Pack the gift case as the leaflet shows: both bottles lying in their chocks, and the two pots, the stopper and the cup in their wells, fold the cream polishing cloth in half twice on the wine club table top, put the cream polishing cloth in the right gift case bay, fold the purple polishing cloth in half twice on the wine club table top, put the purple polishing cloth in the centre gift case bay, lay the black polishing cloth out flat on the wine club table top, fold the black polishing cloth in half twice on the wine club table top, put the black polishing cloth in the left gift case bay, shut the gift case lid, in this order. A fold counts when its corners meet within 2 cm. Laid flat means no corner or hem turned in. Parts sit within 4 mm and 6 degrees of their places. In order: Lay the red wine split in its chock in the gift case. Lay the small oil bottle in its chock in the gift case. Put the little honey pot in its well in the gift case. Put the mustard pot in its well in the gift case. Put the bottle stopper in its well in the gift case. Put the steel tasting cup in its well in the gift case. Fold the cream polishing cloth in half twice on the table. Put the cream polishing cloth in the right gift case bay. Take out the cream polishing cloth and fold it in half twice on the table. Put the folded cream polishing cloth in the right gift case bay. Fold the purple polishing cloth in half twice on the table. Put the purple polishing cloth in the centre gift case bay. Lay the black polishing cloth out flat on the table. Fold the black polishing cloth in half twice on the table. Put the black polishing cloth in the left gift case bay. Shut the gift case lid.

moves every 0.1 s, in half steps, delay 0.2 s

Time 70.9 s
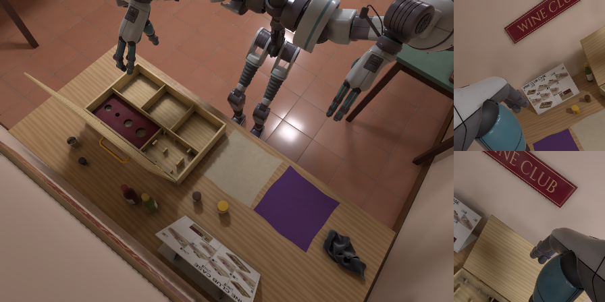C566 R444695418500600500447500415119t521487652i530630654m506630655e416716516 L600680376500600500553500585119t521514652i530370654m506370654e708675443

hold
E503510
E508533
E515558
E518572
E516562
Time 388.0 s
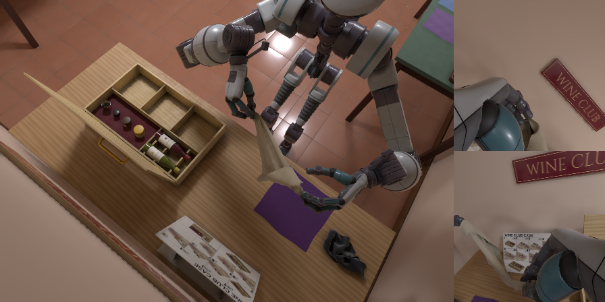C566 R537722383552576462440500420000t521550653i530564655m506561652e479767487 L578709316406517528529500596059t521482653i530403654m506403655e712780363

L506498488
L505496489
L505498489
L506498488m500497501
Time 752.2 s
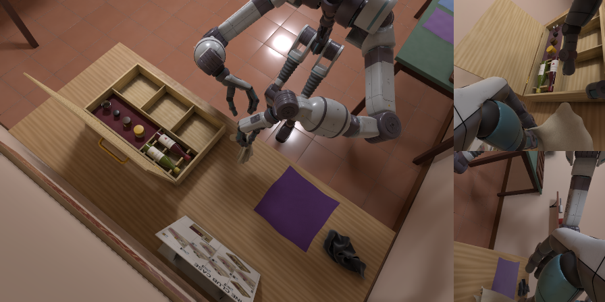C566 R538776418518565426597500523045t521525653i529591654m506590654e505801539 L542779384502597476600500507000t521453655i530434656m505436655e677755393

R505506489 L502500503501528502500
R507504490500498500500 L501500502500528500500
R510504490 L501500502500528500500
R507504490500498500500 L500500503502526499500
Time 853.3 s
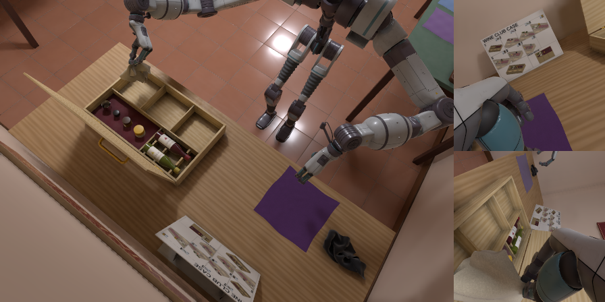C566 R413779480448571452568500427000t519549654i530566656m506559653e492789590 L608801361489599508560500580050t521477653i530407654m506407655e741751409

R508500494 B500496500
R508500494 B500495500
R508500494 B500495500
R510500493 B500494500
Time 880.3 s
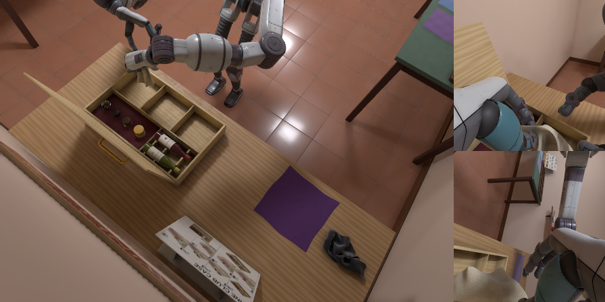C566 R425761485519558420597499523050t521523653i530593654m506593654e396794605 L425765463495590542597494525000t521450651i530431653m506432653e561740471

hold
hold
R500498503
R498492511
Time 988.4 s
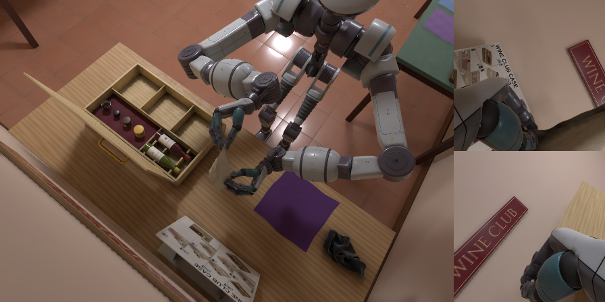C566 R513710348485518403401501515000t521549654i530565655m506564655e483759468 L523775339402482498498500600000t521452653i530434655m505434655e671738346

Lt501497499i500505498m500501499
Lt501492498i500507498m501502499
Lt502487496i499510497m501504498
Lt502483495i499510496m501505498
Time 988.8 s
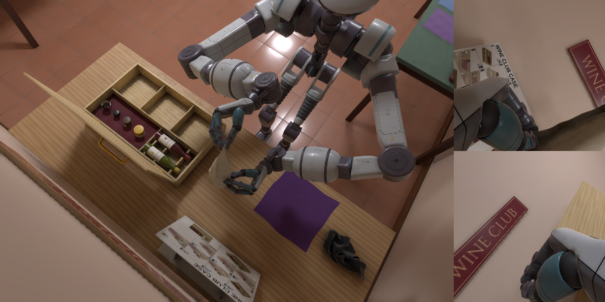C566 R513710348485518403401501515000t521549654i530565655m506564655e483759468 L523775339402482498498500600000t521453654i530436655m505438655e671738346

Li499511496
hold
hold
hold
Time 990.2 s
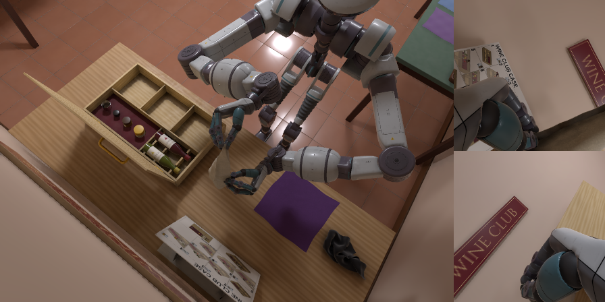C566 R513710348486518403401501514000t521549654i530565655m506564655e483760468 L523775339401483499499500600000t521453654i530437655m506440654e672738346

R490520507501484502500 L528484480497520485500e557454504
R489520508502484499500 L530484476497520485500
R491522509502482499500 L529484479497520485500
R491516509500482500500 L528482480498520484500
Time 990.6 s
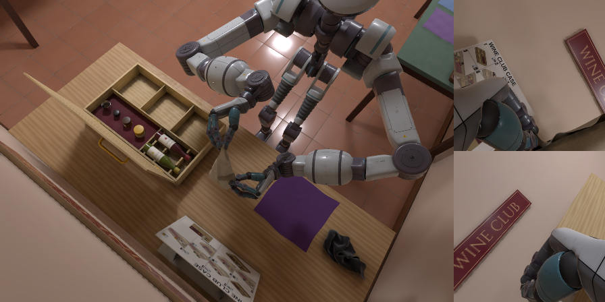C566 R511713349495519402400500505000t521549654i530565655m506564655e480763475 L528773336401491510510501599000t521453654i530437655m506440654e682731347

R491520509501484502500e482506550 L528482480497520482500
R491520509501484502500e483504549 L528482480496520484500
R490520507500484500500e483504549 L528484480497520485500
R487524507502482499500e485508548 L526484481497520485500
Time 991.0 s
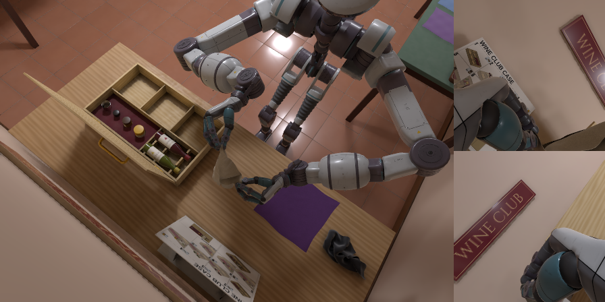C566 R510718351507520402400500493000t521549654i530565655m506564655e476766485 L534770332403502524524501597000t521453654i530437655m506440654e693724348

R486524508503484500500e485504548 L523480481494520482500
R484522509504484502500 L522474482493518480500
R484522512504484502500 L518472484489514478500
R481528514506484501500 L516474488486514478500
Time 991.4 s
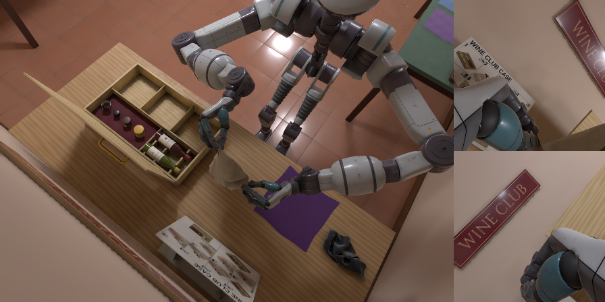C566 R508723352517521404402500482000t521549654i530565655m506564655e473767494 L539767329408514537538501593000t520452654i530437655m506440654e702722351

R479528515506484501500 L512472489486514478500
R478528514506484501500 L515474487487514475500
R479528512506484501500 L515470487485514476500
R479528512506484501500 L516470488486514478500
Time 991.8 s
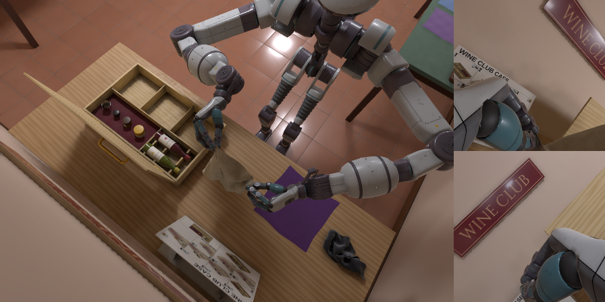C566 R505728355528524407404500471000t521549654i530565655m506564655e471767504 L543762327416531544547501588000t520452654i530437655m506440654e708721353

R478528511505484504500e488480548 L515470489486512478500
R478528511505484504500 L511470492486512478500
R481526511506486501500 L507474493485512476500
R484528509506486501500 L504482495484508474500
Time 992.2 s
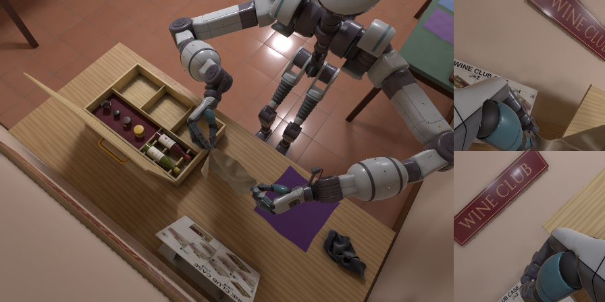C566 R502734357538528412408500461000t521549654i530565655m506564655e468765514 L547757324427548548555501583000t520452654i530437655m506440654e710722354

R486524505505488504500 L499484496483504473500
R488522504505490504500 L498486497481500474500
R490524503507492503500 L496490498480500472500
R490524503507492503500 L496492498480500472500
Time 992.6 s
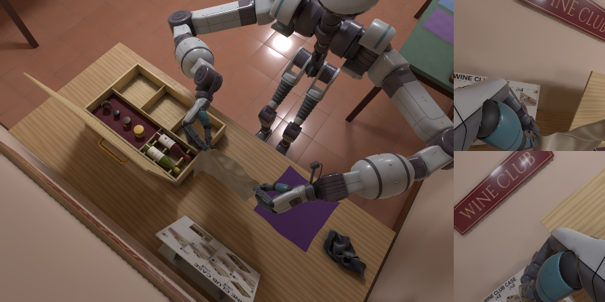C566 R499739359545532417412500452000t521549654i530565655m506564655e467762521 L548754323439565546560500580000t520452654i530437655m506440654e707715353

R490522503505490504500 L496492498480500472500
R490522503505490504500 L496492498479500474500e470450502
R490524503505492504500 L494492499479500474500e464450501
R491524504504492502500 L494492499480500472500e461454501
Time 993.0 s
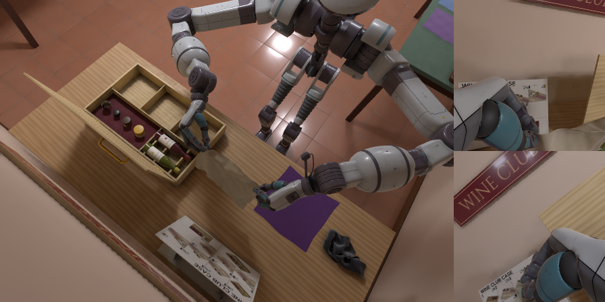C566 R497744360550536421415500447000t521549654i530565655m506564655e466760524 L548753322453581536560500580000t520452654i530437655m506440654e702706353

R492524503504490502500 L496494498480500472500e460456502
R491522501505492504500 L493490497481500474500
R491520501505494504500 L496498498485500479500
R494508502501496502500e497486507 L496494498489500485500
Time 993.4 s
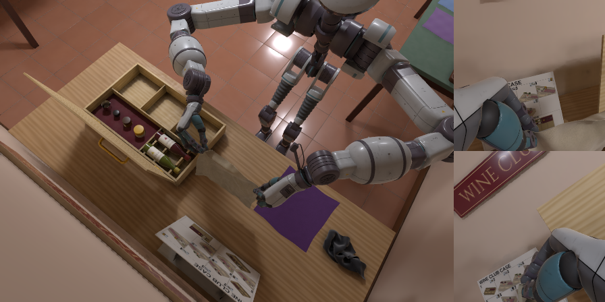C566 R495749361554540426419500441000t520549654i530565655m506564655e466757526 L548751321469592523560500580000t520452654i530437655m506440654e694697353

R498506501 L500498500494500492500
hold
hold
hold
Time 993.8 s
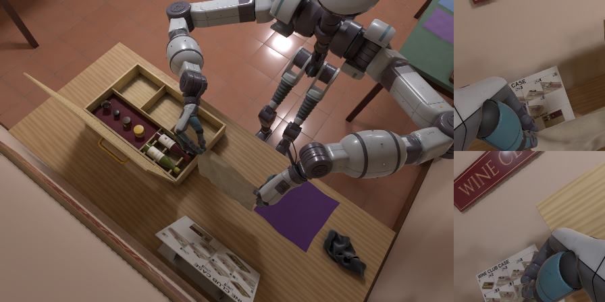C566 R494752361556541428421500439000t520549654i530565655m506564655e465756527 L548751320479597516560500580000t520452654i530437655m506440654e689692353

hold
hold
hold
hold
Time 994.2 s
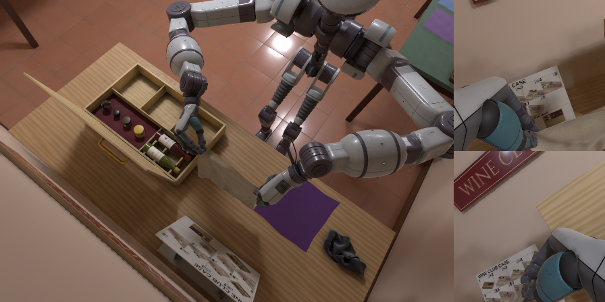C566 R494752361556542428421500439000t520549654i530565655m506564655e465756527 L548751320479597516560500580000t520452654i530437655m506440654e689692353

hold
hold
hold
hold
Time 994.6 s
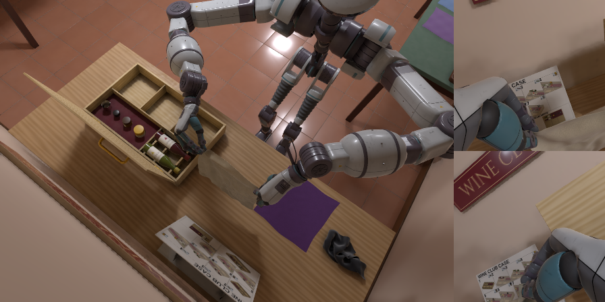C566 R494752361556542428421500439000t520549654i530565655m506564655e465756527 L548751320479597516560500580000t520452654i530437655m506440654e689692353

hold
hold
hold
hold
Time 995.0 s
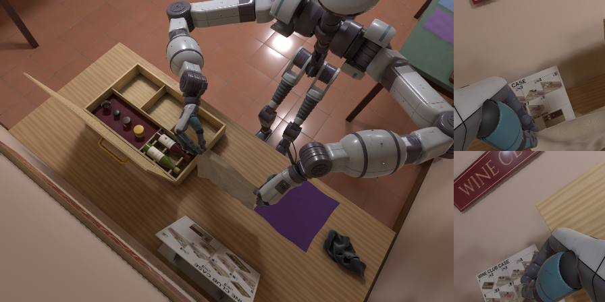C566 R494752361556542428421500439000t520549654i530565655m506564655e465756527 L548751320479597516560500580000t520452654i530437655m506440654e689692353

hold
R495504496501498502500 L494504495
R489510491501494502500 L487512489
R481518484503492500500 L481520484
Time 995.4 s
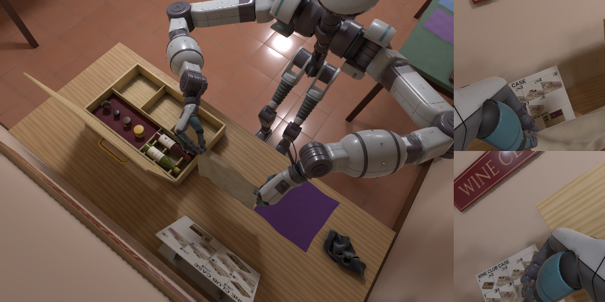C566 R494752361556542428421500439000t520549654i530565655m506564655e465756527 L548751320479597516560500580000t520452654i530437655m506440654e689692353

R476524480503492500500 L479524481
R475522479501492502500 L478526479
R476522480501492502500 L479526478
R480522482500492500500 L482524481498500501500e476506495
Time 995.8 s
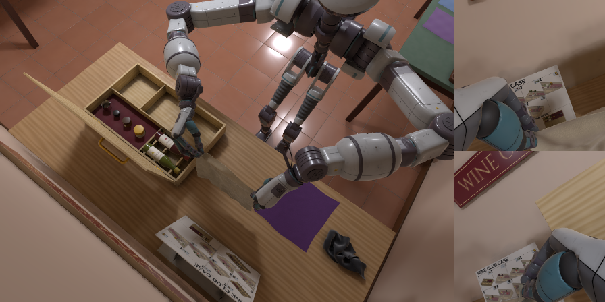C566 R491756358559543432424500435000t520549654i530565655m506564655e465755525 L545755318480597516560500580000t520452654i530437655m506440654e685693352

R481526484501492502500 L483526483
R485528489501492502500 L487528489
R491534494501496502500 L494536495498500501500
R498534501500498503500 L501536502497500502500
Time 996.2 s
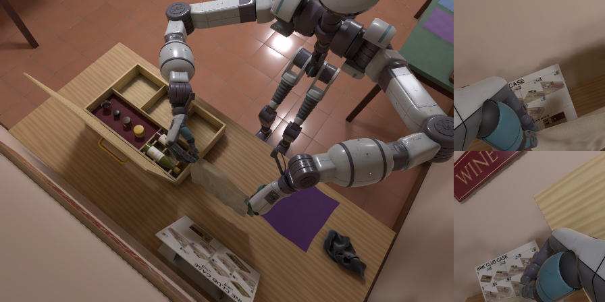C566 R487760354562544435428500430000t520549654i530565655m506564655e465753522 L540760313479597515560500580000t520452654i530437655m506440654e680695351

R505534506499500506500 L506534505495500504500
R507538513497500507500 L508538511495500504500e513510498
R508538514497500507500 L509538516495500504500e513510498
R509536516499500506500 L509536516495500504500e516512498
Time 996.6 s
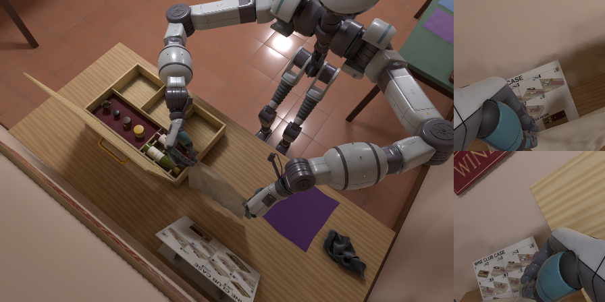C566 R486768354563546437430499429000t520549654i530565655m506565655e466756522 L540767313478597514560502580000t520452654i530437655m506440654e680699350

R511536515499500506500 L512534516495500504500e519514499
R514530517497500507500 L514530517496500505500e522514499
R518528522497500507500e504514522 L517528517496500505500
R518526524497500507500e505512524 L518530522495500504500
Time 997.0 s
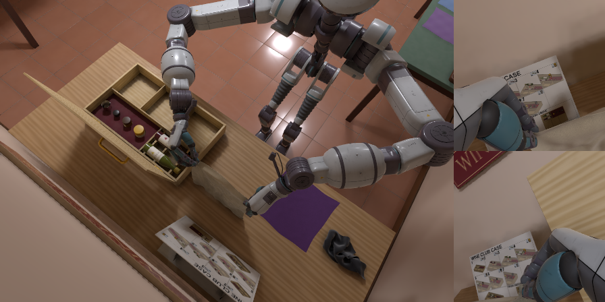C566 R488775357561548436430494429000t520549654i530565655m506565655e466760525 L542775316476596510560507580000t520452654i530437655m506440654e683701350

R518526524497500507500e505516524 L516528523495500504500
R516532523499500506500e506522523 L518530524495500504500
R517530520498500504500e508524521 L518528524495500504500
R516524518496500505500e510522520 L516524523495500504500
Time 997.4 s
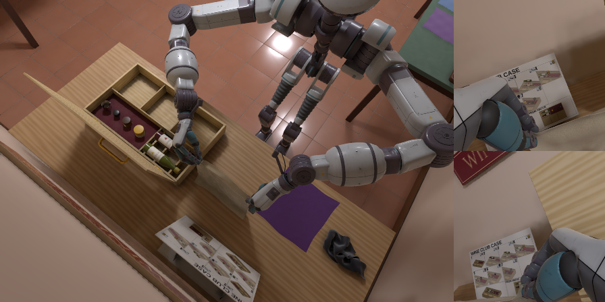C566 R491781362558549435430489429000t520549654i530565655m506565655e467763530 L545780320473596507560511579000t520452654i530437655m506440654e688704350

R519528523497500507500e509524523 L519530523497500502500
R518526524497502507500e509524523 L519530523495500504500
R519528523499500506500e511524522 L518530524495500504500
R518528522499500506500e512524521 L519528523495500504500
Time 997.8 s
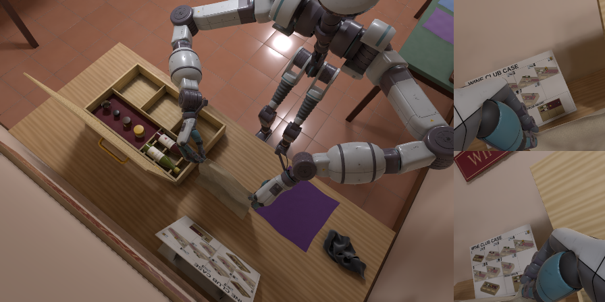C566 R494787366556551434430485430000t520549654i530565655m506565655e469768534 L549786325470595504559515579000t520452654i530437655m506440654e692709350

R518528522497500507500e512524521 L518528522495500504500
R516528523497500507500 L519530523497502502500
R518528524499500506500 L520526525497500502500
R519522526499502506500 L519522526497500502500
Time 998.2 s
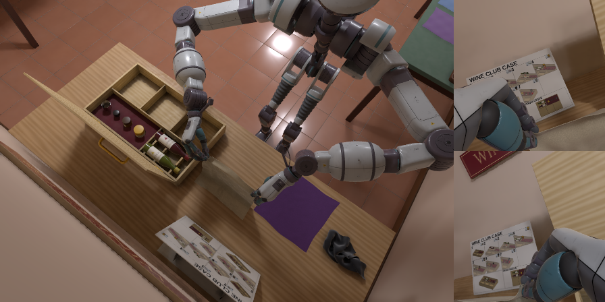C566 R498792371553552433431481430000t520549654i530565655m506565655e471773539 L552792329468595500559520578000t520452654i530437655m506440654e697714350

R520524528499502506500 L521524529497500502500
R521522526499500506500 L523524528497500502500
R521522526499500506500 L523524528497500502500
R523522528499500506500 L521524526497500502500
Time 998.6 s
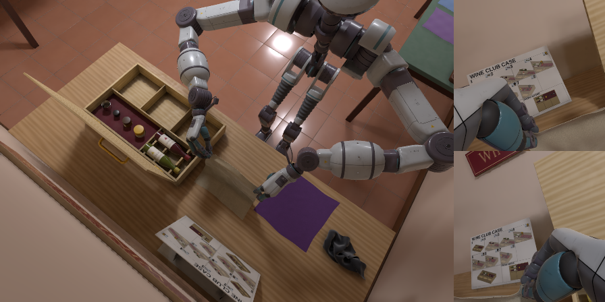C566 R502798376550554432431478431000t520549654i530565655m506565655e474778544 L556797335466594498559523578000t520452654i530438655m506440654e701719351

R521524529501502504500 L521524526497500502500e519518506
R521522529501502504500 L520524528498500504500e518516504
R521520529499500506500 L520522528497500502500
R522526531499500506500e513512528 L522526531497500502500
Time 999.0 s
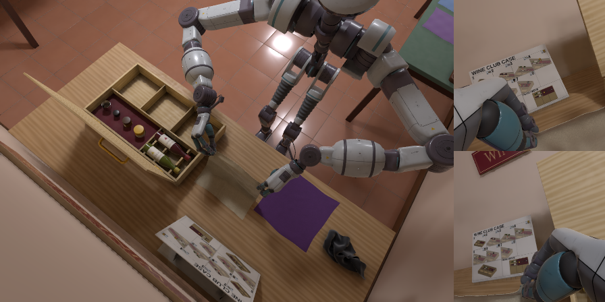C566 R506802382548556432431475432000t520549654i530565655m506565655e477783549 L561802340464593495558526577000t520452654i530438655m506440654e706724352

R518516529499500506500e514506527 L520518528
R521524529499500506500e517512527 L523526528497502502500
R520528528501500504500 L523528528
R514516519 L517516520497500502500
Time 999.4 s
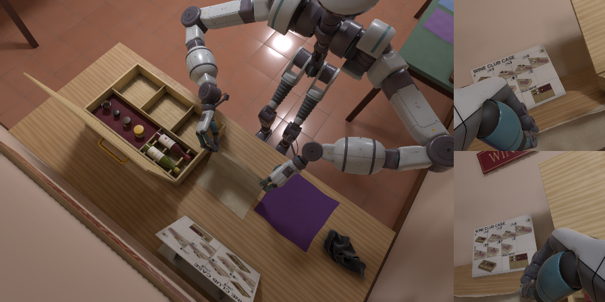C566 R510806388545557431432472432000t520549654i530565655m506565655e480785555 L565806346462592493557529577000t520452654i530438655m506440654e709728353

R511510515500500503500 L511512512
L505508506
R500504503
hold
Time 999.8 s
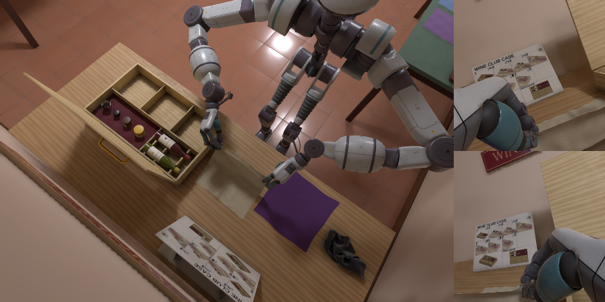C566 R514810392543558431433470432000t520549654i530565655m506564655e483788559 L568810350461592491557531576000t520452654i530438655m506440654e712732354

hold
hold
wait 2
B492500500
B478500500
